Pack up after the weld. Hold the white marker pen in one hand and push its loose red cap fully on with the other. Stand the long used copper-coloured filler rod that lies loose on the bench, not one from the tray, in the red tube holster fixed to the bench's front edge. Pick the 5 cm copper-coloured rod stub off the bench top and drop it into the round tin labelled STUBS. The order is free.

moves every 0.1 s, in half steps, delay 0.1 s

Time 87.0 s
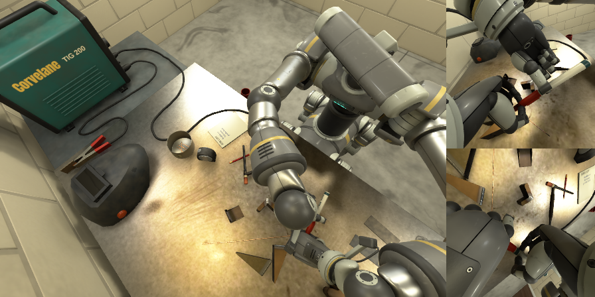C564 R548648269580555477466574558006t514525590i515550591m506538553r491536547l482535543e516620343 L540654258524593529590489458000t514470590i516454590m505462553r491464547l482465542e622621259

Rt500498501i499505501m500500505r500498505l501498505
R499498502t500499501i499503501m500500505r500499503l500500503
R486492504t500496500i499505500m500499504r500500502l500500503
R475482508t500494500i499506500m500499504r500500502
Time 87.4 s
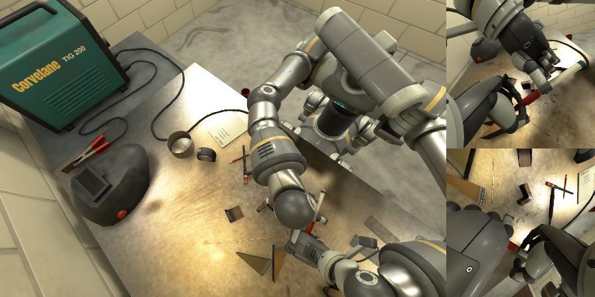C564 R548648269580555477465574558013t514521591i514557592m506537559r491534552l482534547e516620343 L540654258524593529590489458000t515470590i516454590m505462553r491464547l482465542e622621259

R469472519
R470468527r500500502l500500501
R482472529i500501500r500500502
R495480525
